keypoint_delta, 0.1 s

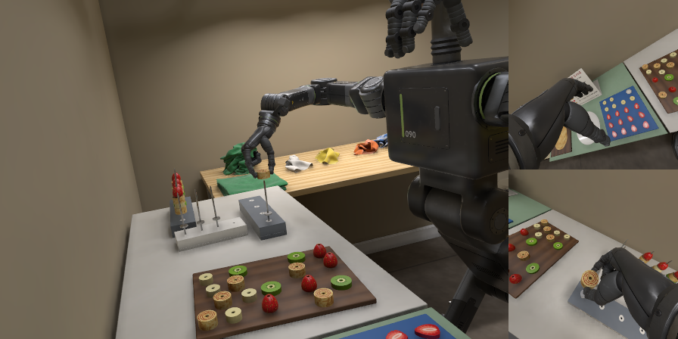R -14 287 1155, 14 93 -34, -93 0 -37, 20, tips 15 22 124, 15 71 125, 7 44 67, -10 42 59, -21 40 53. L 233 -4 560, 0 100 0, 93 0 36, 96, tips 15 12 123, 21 -106 124, 4 -106 125, -13 -107 122, -28 -104 102. Base. Camera 480, -3 23 97, 99 13 0

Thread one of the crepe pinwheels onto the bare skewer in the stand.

R500503500485499494512499505t500505499i501495499m500500500r500500500l500500500 L500500500 B500500500
